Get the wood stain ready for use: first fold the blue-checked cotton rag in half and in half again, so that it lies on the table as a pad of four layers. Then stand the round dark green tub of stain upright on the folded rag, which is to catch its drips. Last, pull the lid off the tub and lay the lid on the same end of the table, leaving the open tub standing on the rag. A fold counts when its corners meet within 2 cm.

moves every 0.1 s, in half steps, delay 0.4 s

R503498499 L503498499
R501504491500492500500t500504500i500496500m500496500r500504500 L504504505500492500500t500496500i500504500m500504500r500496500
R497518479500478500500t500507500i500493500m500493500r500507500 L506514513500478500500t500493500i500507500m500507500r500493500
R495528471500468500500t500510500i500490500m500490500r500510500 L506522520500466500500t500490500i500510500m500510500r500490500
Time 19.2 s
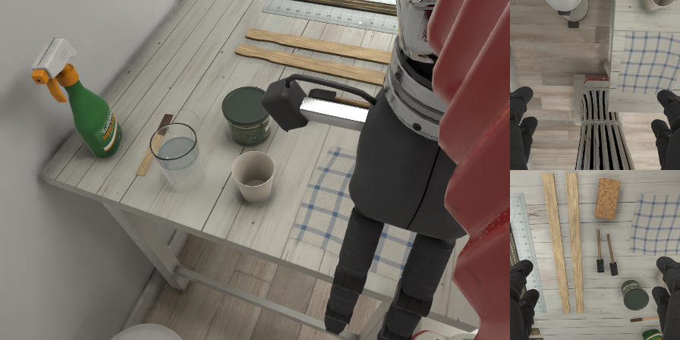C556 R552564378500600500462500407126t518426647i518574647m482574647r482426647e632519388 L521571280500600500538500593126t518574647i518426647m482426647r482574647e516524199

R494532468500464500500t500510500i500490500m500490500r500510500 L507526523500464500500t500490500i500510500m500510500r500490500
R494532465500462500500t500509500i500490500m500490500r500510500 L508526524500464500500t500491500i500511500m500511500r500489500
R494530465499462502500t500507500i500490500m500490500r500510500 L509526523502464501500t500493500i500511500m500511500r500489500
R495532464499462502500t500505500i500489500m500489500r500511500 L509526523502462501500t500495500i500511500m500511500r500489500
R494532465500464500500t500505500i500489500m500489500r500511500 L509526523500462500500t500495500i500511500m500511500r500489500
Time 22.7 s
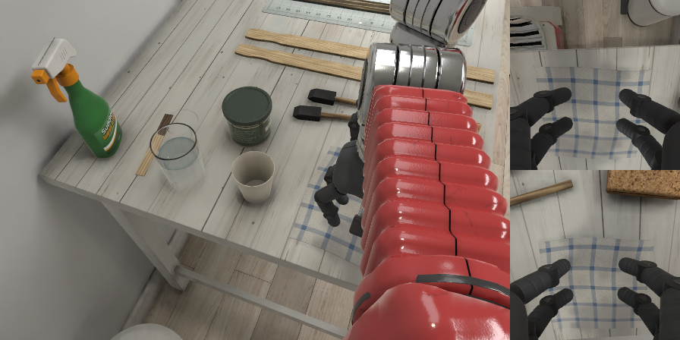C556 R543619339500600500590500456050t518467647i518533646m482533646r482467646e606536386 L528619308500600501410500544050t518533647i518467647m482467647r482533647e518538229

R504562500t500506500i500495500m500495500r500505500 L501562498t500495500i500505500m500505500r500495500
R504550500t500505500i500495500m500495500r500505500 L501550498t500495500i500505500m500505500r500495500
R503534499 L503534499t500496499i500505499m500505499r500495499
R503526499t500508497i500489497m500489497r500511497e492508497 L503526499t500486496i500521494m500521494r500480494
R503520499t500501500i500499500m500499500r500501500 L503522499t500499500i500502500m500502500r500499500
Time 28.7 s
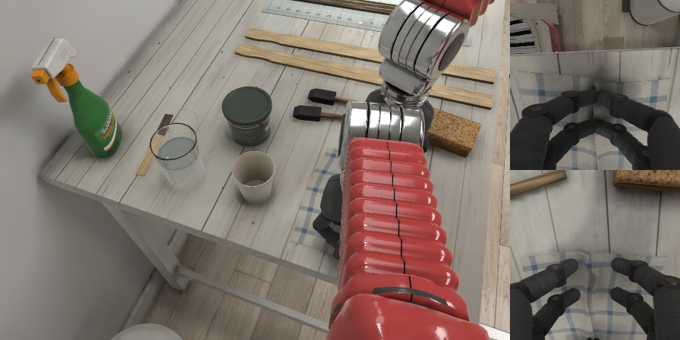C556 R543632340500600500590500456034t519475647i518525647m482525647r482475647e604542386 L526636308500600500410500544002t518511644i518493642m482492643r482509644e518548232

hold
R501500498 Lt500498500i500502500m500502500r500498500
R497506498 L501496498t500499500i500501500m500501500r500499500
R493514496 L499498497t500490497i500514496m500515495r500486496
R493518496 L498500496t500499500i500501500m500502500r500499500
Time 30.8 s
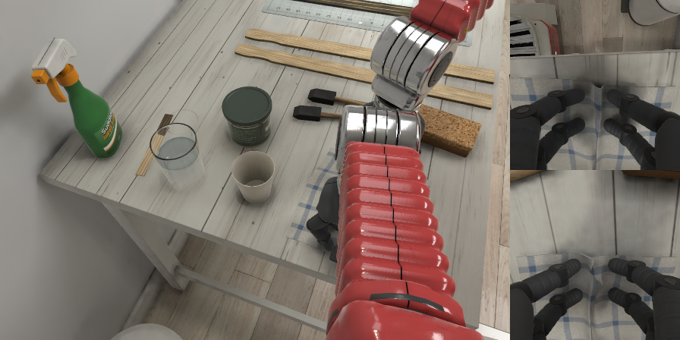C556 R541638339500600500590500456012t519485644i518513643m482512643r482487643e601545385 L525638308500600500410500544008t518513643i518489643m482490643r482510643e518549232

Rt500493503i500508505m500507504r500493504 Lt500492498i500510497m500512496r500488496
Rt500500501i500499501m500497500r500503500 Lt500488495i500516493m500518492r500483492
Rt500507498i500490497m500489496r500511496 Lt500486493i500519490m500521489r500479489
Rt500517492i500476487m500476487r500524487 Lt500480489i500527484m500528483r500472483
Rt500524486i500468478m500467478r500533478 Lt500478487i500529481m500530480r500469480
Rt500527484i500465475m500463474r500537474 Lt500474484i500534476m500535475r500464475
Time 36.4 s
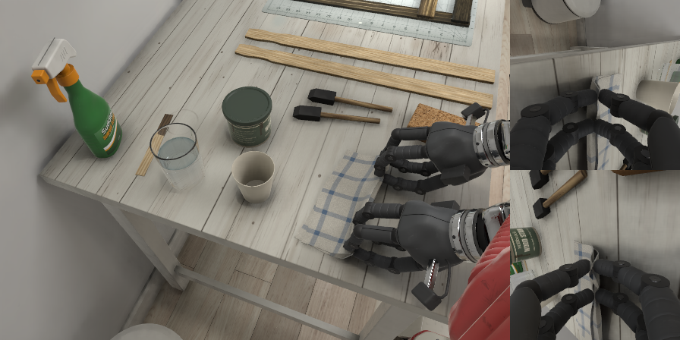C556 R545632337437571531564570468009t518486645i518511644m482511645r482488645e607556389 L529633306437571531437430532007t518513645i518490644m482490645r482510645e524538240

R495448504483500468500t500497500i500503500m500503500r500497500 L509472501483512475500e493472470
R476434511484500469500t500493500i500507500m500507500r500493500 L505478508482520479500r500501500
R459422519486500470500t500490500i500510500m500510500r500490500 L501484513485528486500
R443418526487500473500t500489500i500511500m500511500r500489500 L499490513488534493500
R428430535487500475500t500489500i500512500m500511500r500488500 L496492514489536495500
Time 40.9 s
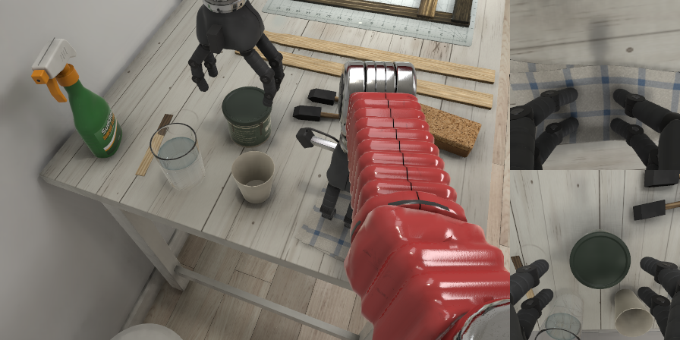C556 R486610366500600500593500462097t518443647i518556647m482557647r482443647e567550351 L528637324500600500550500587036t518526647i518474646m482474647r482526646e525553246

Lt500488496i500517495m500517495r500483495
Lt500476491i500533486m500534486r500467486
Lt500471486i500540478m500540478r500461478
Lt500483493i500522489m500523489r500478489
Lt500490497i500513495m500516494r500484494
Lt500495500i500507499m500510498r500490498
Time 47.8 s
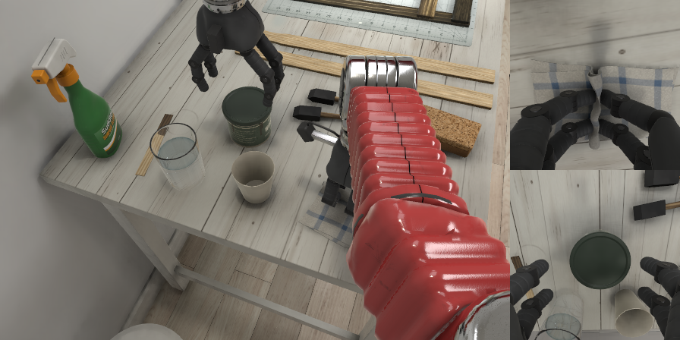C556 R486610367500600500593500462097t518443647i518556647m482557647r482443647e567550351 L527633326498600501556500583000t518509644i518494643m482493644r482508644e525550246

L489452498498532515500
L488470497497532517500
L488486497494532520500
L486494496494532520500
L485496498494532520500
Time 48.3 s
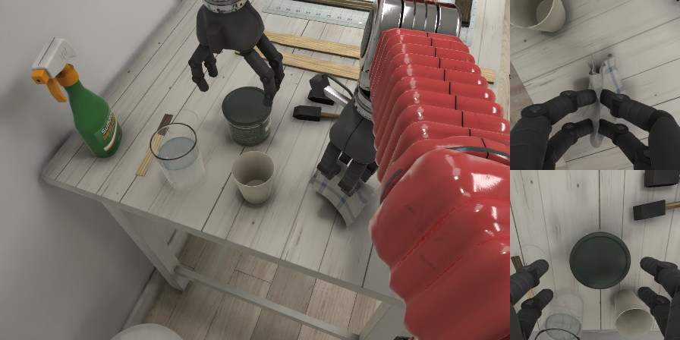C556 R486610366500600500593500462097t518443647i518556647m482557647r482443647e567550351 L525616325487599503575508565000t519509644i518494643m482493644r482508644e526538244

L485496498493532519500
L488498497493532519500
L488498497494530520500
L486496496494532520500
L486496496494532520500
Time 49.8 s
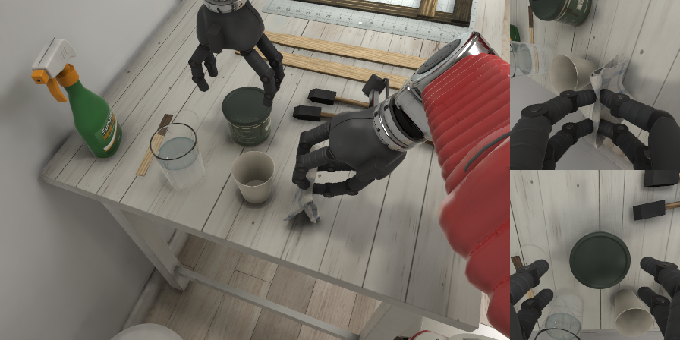C556 R486610367500600500593500462097t518443647i518556647m482557647r482443647e567550351 L511615323444581519579559482000t519509644i518494643m482493644r482508644e528527242

hold
hold
hold
hold
hold
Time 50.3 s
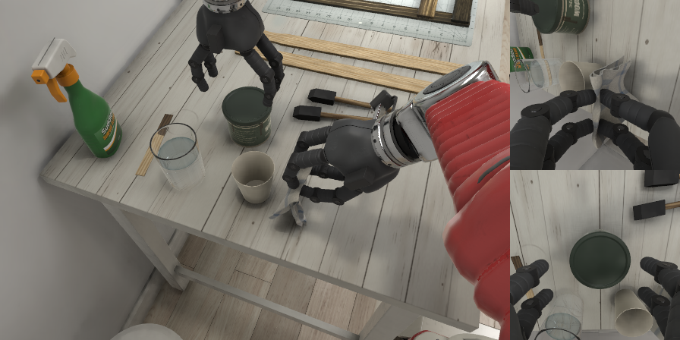C556 R486610366500600500593500462097t518443647i518556647m482557647r482443647e567550351 L509614323441577525571564471000t519509644i518494643m482493644r482508644e528526240

hold
hold
hold
hold
hold
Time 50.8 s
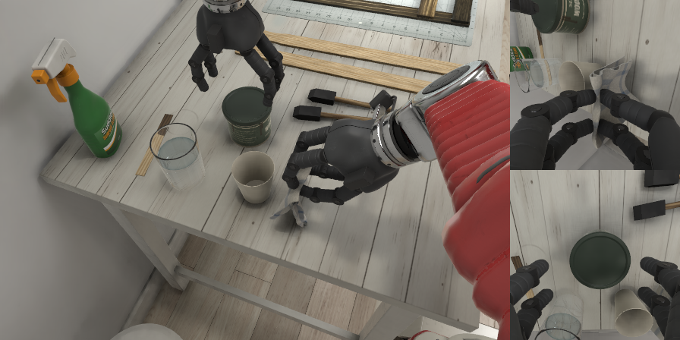C556 R486610367500600500593500462097t518443647i518556647m482557647r482443647e567550351 L509614323441577525571564471000t519509644i518494643m482493644r482508644e528526240

hold
hold
hold
hold
hold
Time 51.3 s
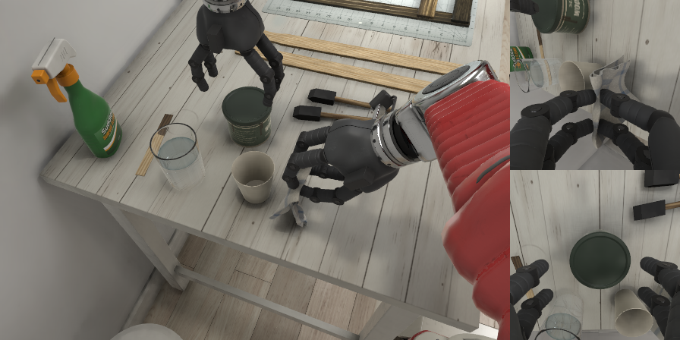C556 R486610366500600500593500462097t518443647i518556647m482557647r482443647e567550351 L509614323441577525571564471000t519509644i518494643m482493644r482508644e528526240

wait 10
L521502492500500504500
L541510483502500508500
L552522478504500509500
L553532476504500509500
L549542479503500507500
L548544480502500504500e501538522
L548544480501500503500e490550512
L548540480e495550516
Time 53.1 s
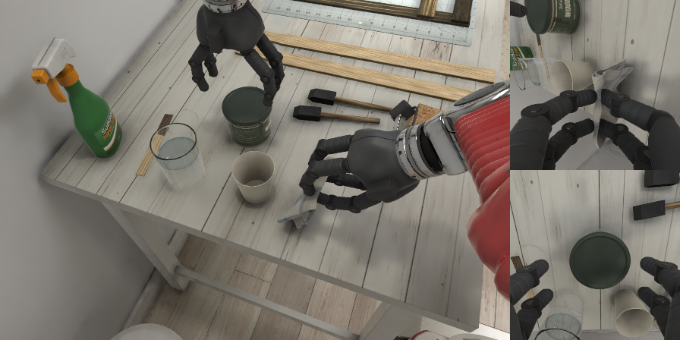C556 R486610366500600500593500462097t518443647i518556647m482557647r482443647e567550351 L517618319437573526567568472000t519509644i518494643m482493644r482508644e530527244

L544534483e495548511
L537528486e493550507
L521516489e491536499
Le495512497
hold
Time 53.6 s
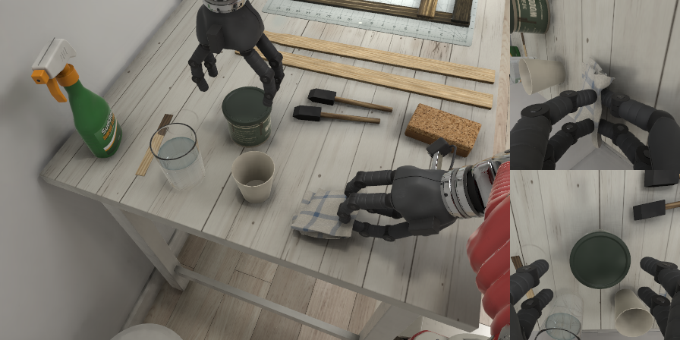C556 R486610366500600500593500462097t518443647i518556647m482557647r482443647e567550351 L530630314435571527565571473000t519509644i518494643m482493644r482508644e529538248

hold
hold
hold
L503496499
hold
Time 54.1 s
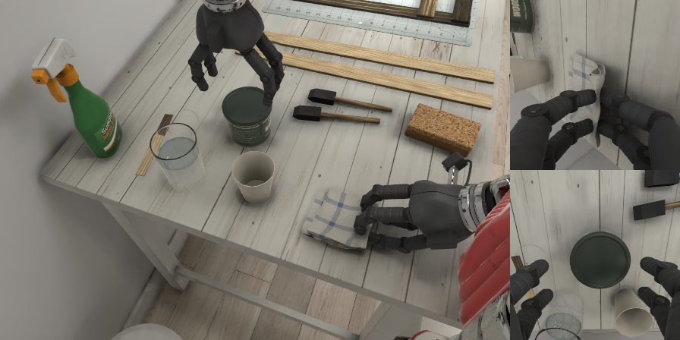C556 R486610366500600500593500462097t518443647i518556647m482557647r482443647e567549351 L533633313435571527565571473000t519509644i518494643m482493644r482508644e528542248

L496486502499500494500
L485470505494500487500
L476458508489500479500
L474456512488500471500
L467456515485500467500
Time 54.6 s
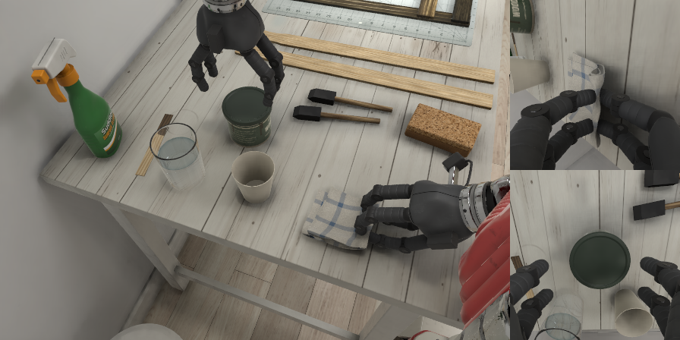C556 R486610366500600500593500462097t518443647i518556647m482557647r482443647e567550350 L533633313435571527566570473000t519509644i518494643m482493644r482508644e528542247

L464460515486500465500
L460462518486500465500
L459468517488500466500
L462476516489500472500
L468488513491500480500
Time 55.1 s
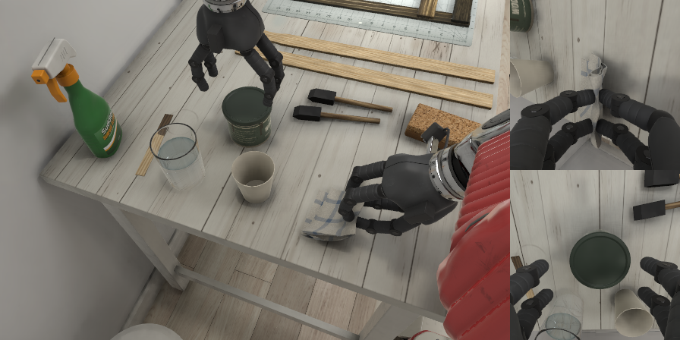C556 R486610366500600500593500462097t518443647i518556647m482557647r482443647e567549351 L527624316454587518580550467000t519509644i518494643m482493644r482508644e523536237

L471494512494502487500
L474498512496502491500
L481500507499500494500
hold
L503498499500500500500
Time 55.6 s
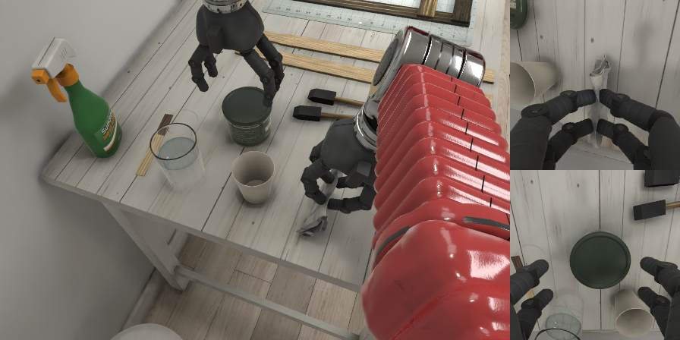C556 R486610367500600500593500462097t518443647i518556647m482557647r482443647e567549351 L517618319477597509590525464000t519510644i518494643m482493644r482508644e521540236

L503496499
hold
hold
hold
hold
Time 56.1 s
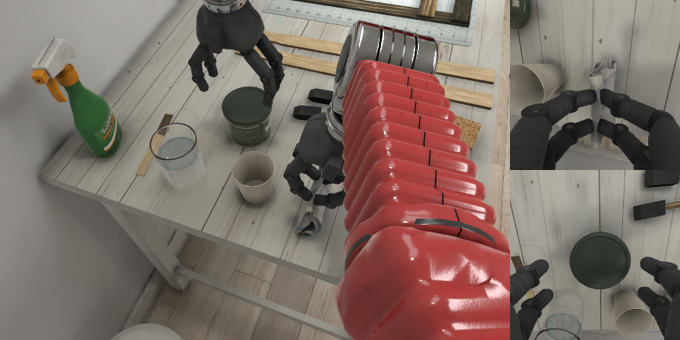C556 R486610366500600500593500462097t518443647i518556647m482557647r482443647e567549351 L514619321481598508591521463000t519510644i518494643m482493644r482508644e521541236

hold
L501494498
L501490498
L503488499
L503488499
L504492498
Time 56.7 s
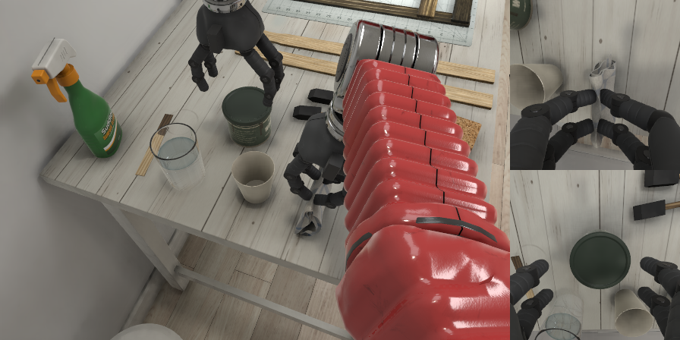C556 R486610367500600500593500462097t518443647i518556647m482557647r482443647e567549351 L514619321481598508591521463000t519510644i518494643m482493644r482508644e521541236

L504496498
L504502498
L503506499
L503510499
L506510499
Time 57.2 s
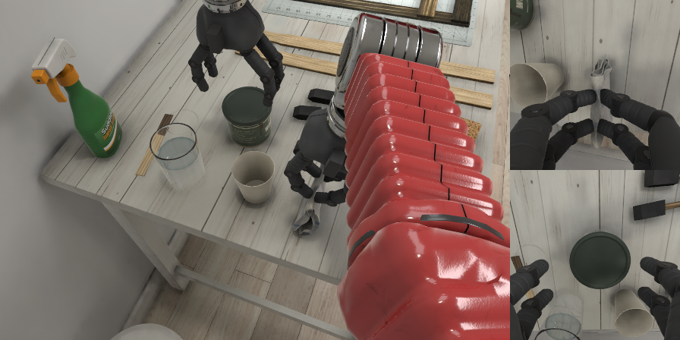C556 R486610366500600500593500462097t518443647i518556647m482557647r482443647e567549351 L514617321481598508591521463000t519510644i518494643m482493644r482508644e521540236

L509508496501500503500
L510504495502500508500
L514504492506500513500
L523506491509500520500
L529510488510500525500
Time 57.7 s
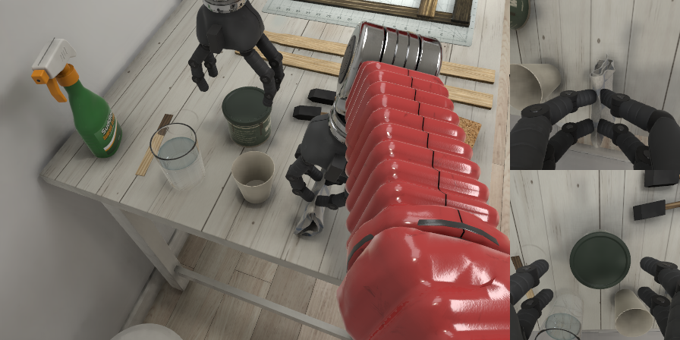C556 R486610367500600500593500462097t518443647i518556647m482557647r482443647e567549351 L515620320481598508591521463000t519510644i518494643m482493644r482508644e521541236

L535514486511500528500
L536520485512500529500
L536526485514500530500e518492528
L532528487512500529500e519500533
L531526489509500527500e518510535
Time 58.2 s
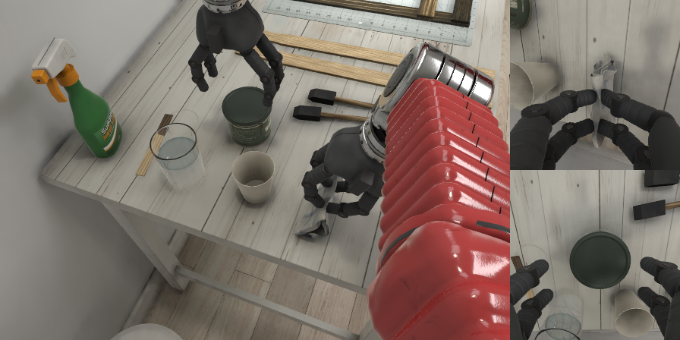C556 R486610366500600500593500462097t518443647i518556647m482557647r482443647e567549350 L520622318464592514585539465000t519510644i518494643m482493644r482508644e522537236

L524524492509500523500e516512534
L520524491507500519500
L514518492506500513500
L512512496504500509500
L507506497503500507500
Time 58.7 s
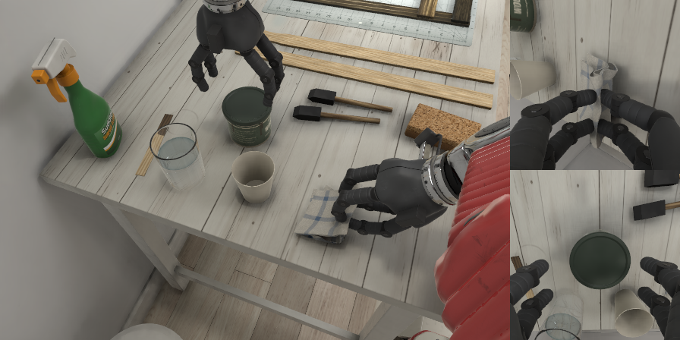C556 R486610367500600500593500462097t518443647i518556647m482557647r482443647e567550351 L527629315442578524572563471000t519509644i518494643m482493644r482508644e526538244

hold
hold
hold
hold
hold
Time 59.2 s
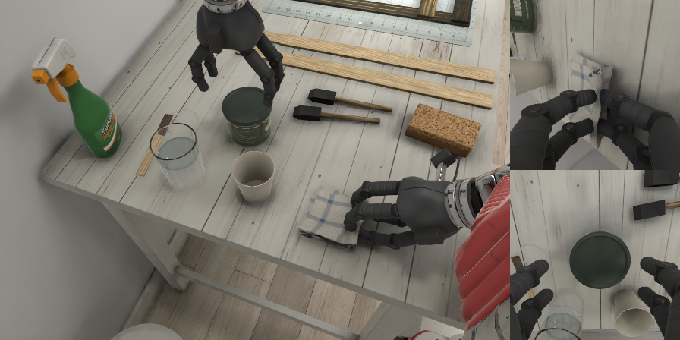C556 R486610367500600500593500462097t518443647i518556647m482557647r482443647e567550351 L530633314434571527565571474000t519509644i518494643m482493644r482508644e528541248

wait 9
L503496499t499474484i500535475m500536474r500463474
L504494498t499483491i500524486m500525485r500474485
L507492497t500500499i500501499m500502498r500497498
L510490495498500499500t500513502i500484503m500486502r500514502
L525484490498500496500t500515503i500481504m500483503r500517503
L535476486496500491500t500514503i500481503m500483503r500518503
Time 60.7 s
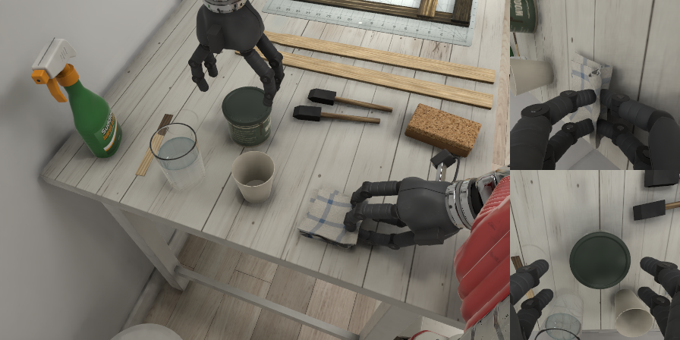C556 R486610367500600500593500462097t518443647i518556647m482557647r482443647e567550351 L530633314435571527565571474000t519510644i518494643m482493644r482508644e528540248

L532470487493500484500t500504501i500492501m500492501r500507501
L521466489491500477500i500499500m500499500r500501500
L510468495488500474500
L503470499488500474500
L500482500493500484500
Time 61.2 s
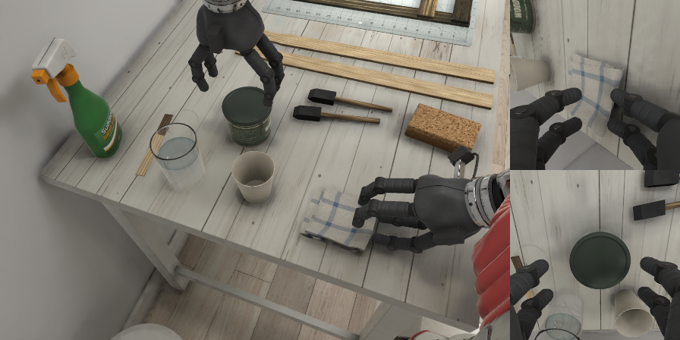C556 R486610366500600500593500462097t518443647i518556647m482557647r482443647e567550351 L536629312440576525570565471033t519525647i518475647m482476647r482525647e528537246

hold
hold
hold
L493498515502492489500t500496500i500504500m500503500r500497500
L483500527502484478500t500495500i500505500m500505500r500495500
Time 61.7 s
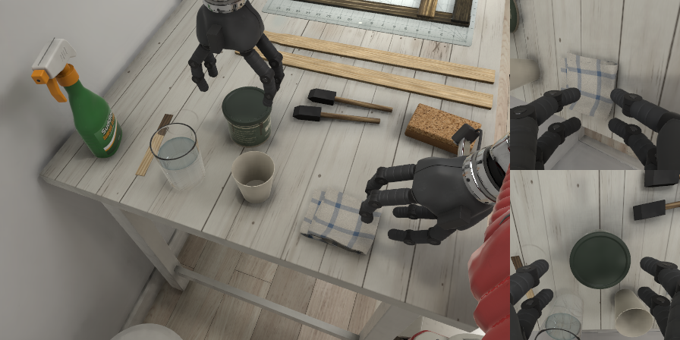C556 R486610366500600500593500462097t518443647i518556647m482557647r482443647e567550351 L538624311454586519580550467031t519524647i518477647m482477647r482524647e525534240

L477500533504480472500t500495500i500505500m500505500
L476502534504480472500t500495500i500505500m500505500r500495500
L476502534505480473500t500498500i500502500m500502500r500498500
L476500534505480473500t500491497i500513496m500512496r500488496
L476502534505480473500t500499500i500502500m500501500r500499500
L476502534505480473500t500497499i500504499m500504499r500496499
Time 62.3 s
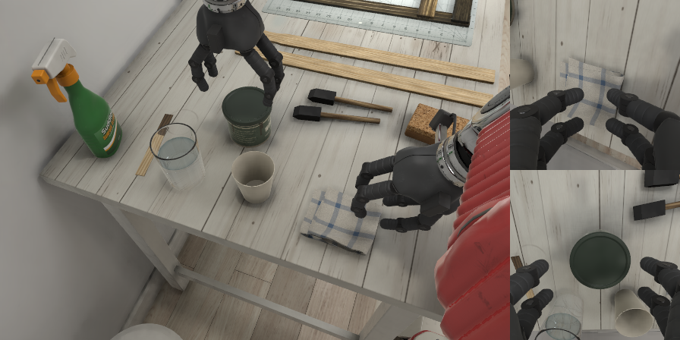C556 R486610367500600500593500462097t518443647i518556647m482557647r482443647e567550351 L534624317466593516590537478021t519518647i518481647m482481647r482519647e522539238

L475506536504480474500t500503502i500496502m500497502r500503502
L469510537504482474500t500502501i500497501m500498501
L470514536503486481500
L470516528503492488500
L475518524502496497500
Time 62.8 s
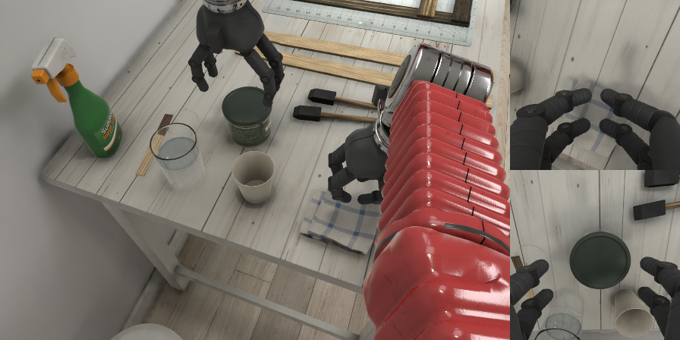C556 R486610367500600500593500462097t518443647i518556647m482557647r482443647e567550351 L528626326488598516599513497009t519513646i518488646m482487645r482513645e521549239

L478518519
L486512510
hold
hold
hold
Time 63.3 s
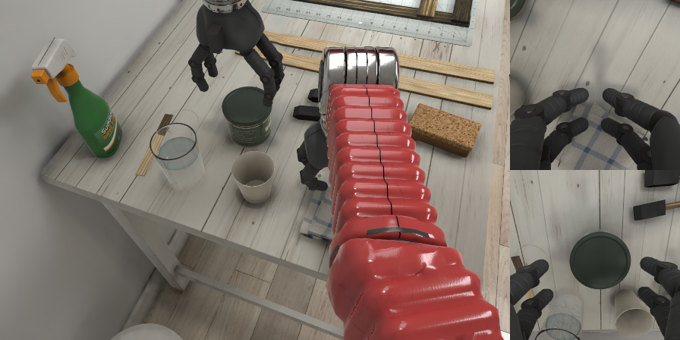C556 R486610366500600500593500462097t518443647i518556647m482557647r482443647e567550351 L520631335499599517600500507014t519515647i518485647m482485646r482515647e524557244

L506508499500510500500
L507518497500520500500
L506518499500516500500
L503512499
L503506499
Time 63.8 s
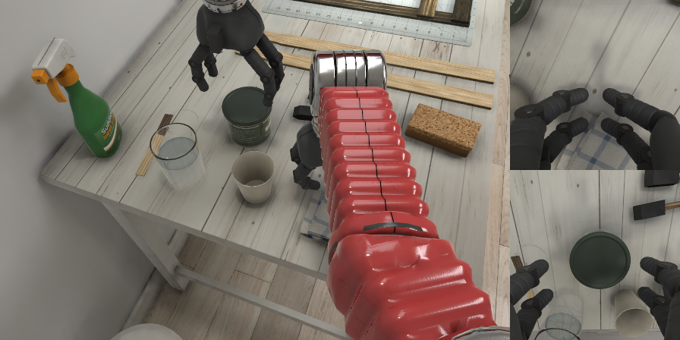C556 R486610367500600500593500462097t518443647i518556647m482557647r482443647e567550351 L519632335499598517600500506014t519515647i518485647m482485646r482515647e524558245

Lt500498500i500502500m500501500r500499500
L498502499t500496499i500505499m500504499r500496499
Lt500489495i500516493m500515494r500485494
L498500499t500480490i500528485m500529485r500472486
Lt500472483i500537474m500538474r500463475
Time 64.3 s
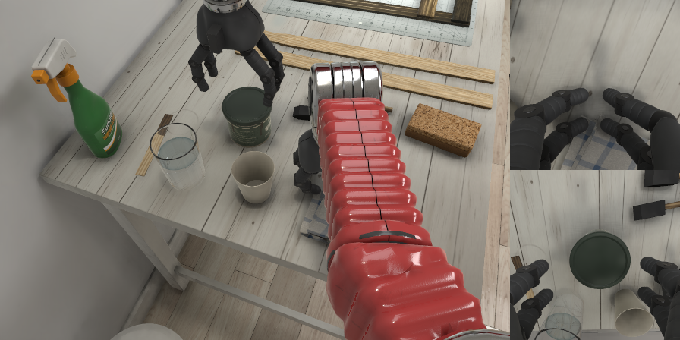C556 R486610366500600500593500462097t518443647i518556647m482557647r482443647e567550351 L520636335500598517600500497014t519515647i518485647m482485646r482514646e524561245

Lt500474483i500534474m500537472r500463473
L500498500t500504503i500494504m500491504r500509504
Lt500498499i500504499m500505499r500496499
Lt500486493i500520489m500521489r500479489
Lt500502502i500496503m500497503r500503503
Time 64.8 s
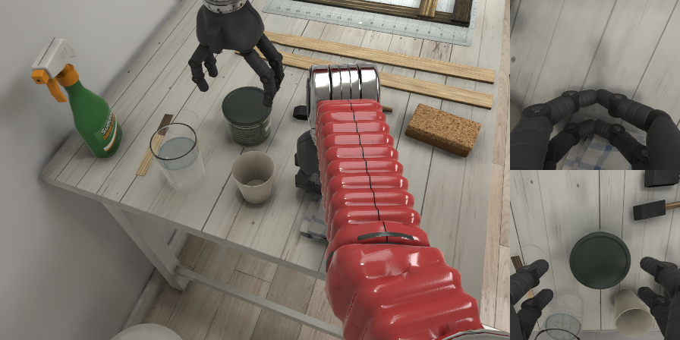C556 R486610366500600500593500462097t518443647i518556647m482557647r482443647e567550351 L519637335500599517600500497000t519506643i518496642m482496642r482504642e524561245

Lt500494497i500509496m500509496r500491496
Lt500503502i500496503m500496503r500504503
L500496500t500499501i500500502m500501502r500499502
L500492500t500498501i500501502
L497492501t500496501i500504501m500503501r500497501
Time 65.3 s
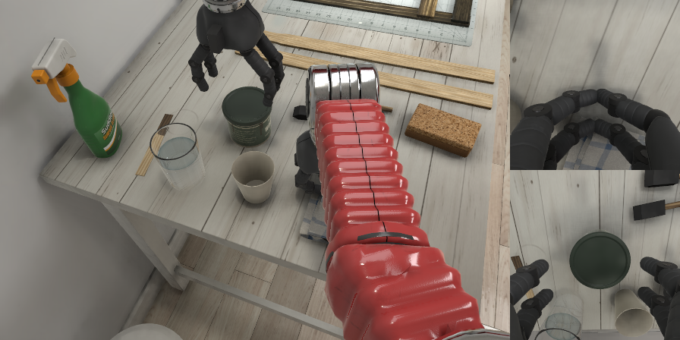C556 R486610366500600500593500462097t518443647i518556647m482557647r482443647e567550351 L519636335500598517600500497000t519508646i518495645m482494645r482506645e524561245

L496492502t500495500i500505500m500506500r500495500
L493492503t500494499i500506499m500507499r500493499
L492494502t499494498i500508497m500507497r500493497
L489496502t499483491i500524487m500523487r500477487
L492498502t500473483i500538473m500537473r500462473
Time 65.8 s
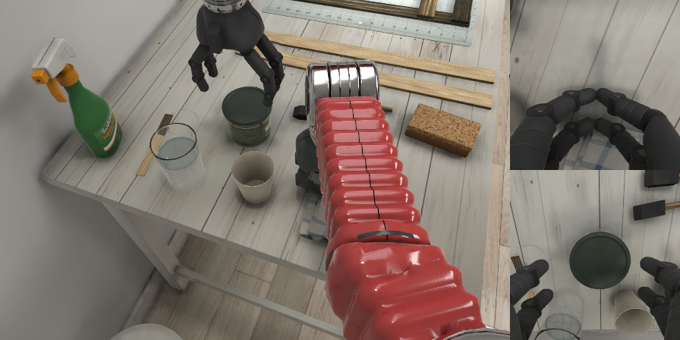C556 R486610367500600500593500462097t518443647i518556647m482557647r482443647e567550351 L518635335500599517600500497000t519507648i518494648m482493648r482507648e524560245

L494498501t500465475i500547460m500546461r500454461
hold
hold
L503496499t500467476
Lt500495497i500509495m500508496r500492496
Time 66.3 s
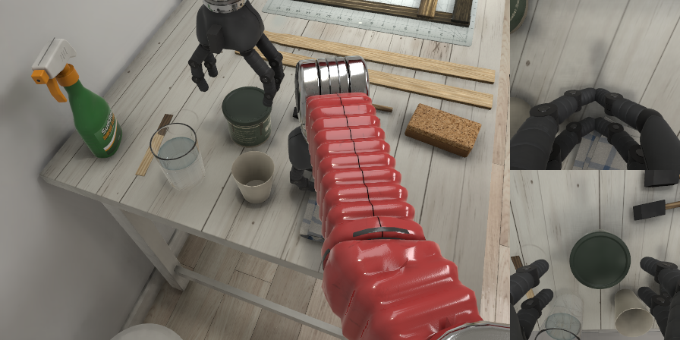C556 R486610366500600500593500462097t518443647i518556647m482557647r482443647e567550351 L516635336500598517600500497000t518505647i518495648m482495647r482505647e525561246

Lt500497498i500506496m500506497r500494497
Lt500497497i500506496m500505496r500495496
Lt500495497i500509495m500508495r500491495
Lt500497498i500505497m500505497r500495497
L503496499t500498499i500504498m500504498r500496498
L504488498t500502499i500499499m500499499r500501499
L507482497499500497500t500509500i500492500m500492500r500508500
L512484496500500493500t500512500i500488500m500488500r500512500
L512490496501500491500
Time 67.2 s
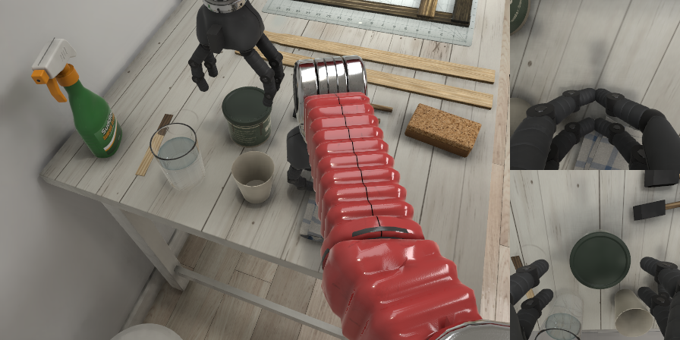C556 R486610367500600500593500462097t518443647i518556647m482557647r482443647e567550351 L516635336500598517600500497000t518506646i518494647m482494646r482506646e525561246

L508494495t500504500
L504496498i500498500m500498500r500502500
hold
Lt500499500i500501500m500501500r500499500
L500498500500498500500t500500501
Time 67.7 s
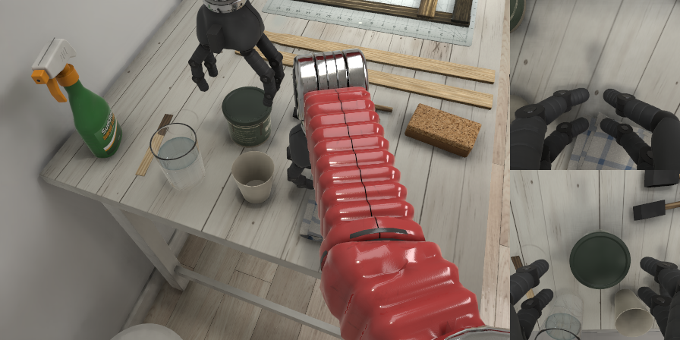C556 R486610367500600500593500462097t518443647i518556647m482557647r482443647e567550351 L518632335505598518600496497019t518518646i518483647m482483646r482517646e524560245

L498502499500490500500t500501500
L496506500499486502500t500491497i500514495m500513495r500487495
L497508501499490502500t500498500i500502500m500501500r500499500
L500508500t500495499i500508498m500507498r500493498
L501508498t500487495i500518492m500518492r500482492
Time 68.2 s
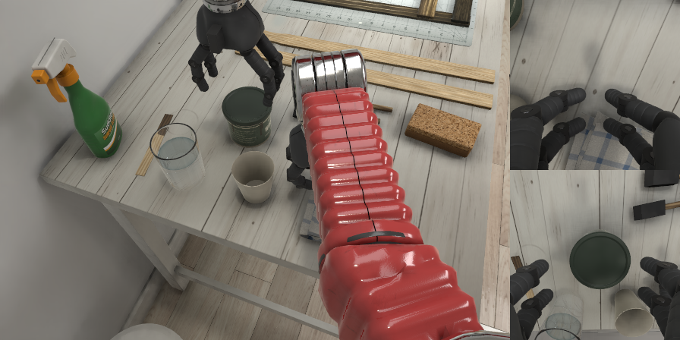C556 R486610366500600500593500462097t518443647i518556647m482557647r482443647e567550351 L518632335505598518600495498019t518518647i518483647m482483646r482517646e524560245

L501506498t500501501i500496502m500497502r500503502
L500506500i500491503
L500504500
L503502499t500503501
L503502499m500496501
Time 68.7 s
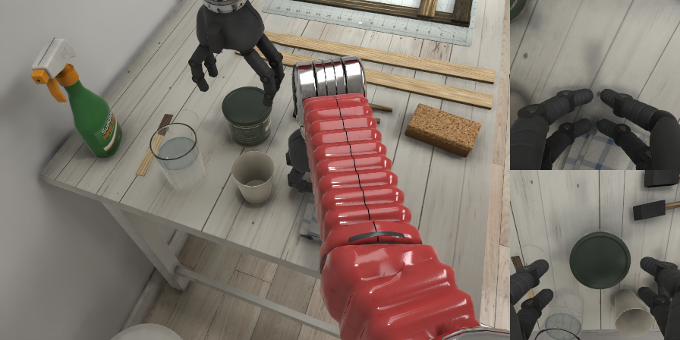C556 R486610366500600500593500462097t518443647i518556647m482557647r482443647e567550351 L517635335503598517600496504000t518508644i518496643m482494643r482506643e525561245

Lm500496501r500502500
L501502498500498500500t500499500i500502500m500498501r500500501
L498502499500492500500t500496498i500505498m500503499r500495498
L496502500500486500500t500490496i500514495m500512496r500486495
L494502501502484501500t500482491i500525487m500524488r500474487
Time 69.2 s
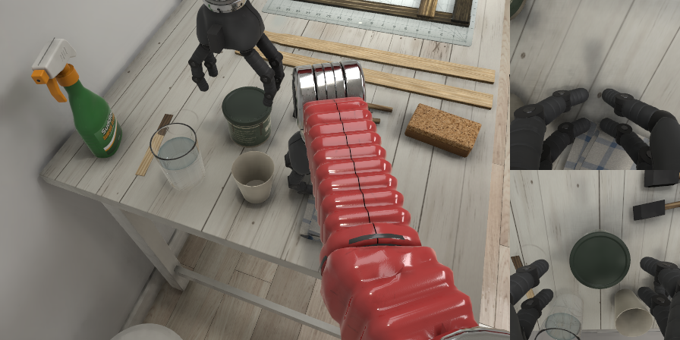C556 R486610366500600500593500462097t518443647i518556647m482557647r482443647e567550351 L517636336503598517600496504014t518515647i518485646m482488646r482514646e525562245

L496500500502480501500t500484492i500523488m500523488r500477488
L496496500500476500500t500478487i500529480m500531479r500469479
L494496501500476500500t500506503i500494504m500495503r500505503
L497498501500484500500t500503502i500498502m500499501r500501501
L500498500t500492496i500514494m500515493r500485493
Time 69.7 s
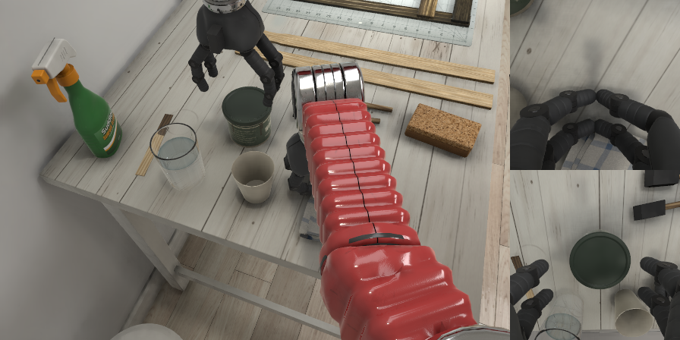C556 R486610366500600500593500462097t518443647i518556647m482557647r482443647e567550351 L516637336501598518599496515000t518506643i518496642m482495643r482505643e525562245

Lt500502501i500496502m500497502r500504502
Lt500499500i500503500m500502500r500497500
Lt500490496i500514493m500514493r500485493
Lt500501501i500499501m500498501r500501501
L501498498i500494502m500495502r500505502
